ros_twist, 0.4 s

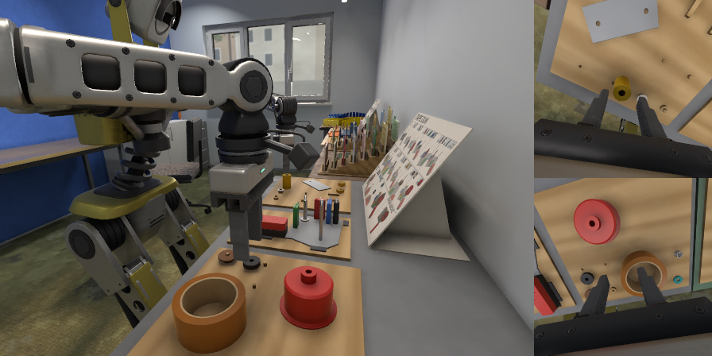R 410 -268 123, 0 0 -100, 1 -100 0, 44. L 327 302 76, 0 0 -100, 27 -96 0, 44. Base. Camera 542 -583 323, -29 91 -30, 95 30 -2

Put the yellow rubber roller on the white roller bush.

right_twist: {linear: {x: 0.000, y: 0.000, z: 0.000}, angular: {x: 0.00, y: 0.00, z: 0.00}}
right_gripper: {position: 0.044}
left_twist: {linear: {x: -0.003, y: 0.002, z: -0.053}, angular: {x: 0.00, y: 0.00, z: 0.00}}
left_gripper: {position: 0.044}
cmd_vel: {linear: {x: 0.000, y: 0.000}, angular: {z: 0.000}}
